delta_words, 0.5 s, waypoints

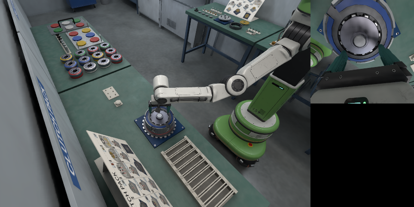R 30 756 608, -1 100 9, -100 0 -5, 94. Base. Camera 1721, 1 75 66, 100 -1 0

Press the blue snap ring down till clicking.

R down 10 B500500500
